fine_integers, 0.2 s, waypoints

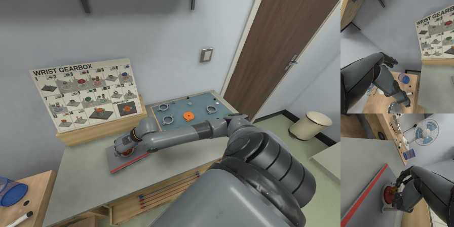R 483 -56 56, 43 2 -90, 15 98 10, 5, tips 17 30 108, 25 59 109, 6 45 63, -14 43 57. L 480 218 432, 0 0 -100, -92 -40 0, 96, tips 17 13 122, 29 -106 123, 6 -107 125, -18 -107 121. Base. Head -38 45. Camera 114 -51 601, 55 -44 -71, -62 -78 0
48292,-5644,5565,2285,26857,844,521,1677,2992,10794,2501,5860,10865,560,4466,6291,-1356,4284,5652,47986,21780,43194,26221,-17265,-37,9600,1685,1264,12196,2906,-10598,12349,560,-10690,12459,-1799,-10703,12099,0,0,0,-6710,7859

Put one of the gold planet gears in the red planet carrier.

48435,-5799,5018,2288,26858,835,0,1804,3481,10596,2451,5412,10609,560,4470,6372,-1345,4288,5644,47965,21781,43109,26077,-17486,-28,9600,1684,1264,12196,2906,-10598,12349,560,-10690,12459,-1799,-10703,12099,26,-1,-12,-6704,7861
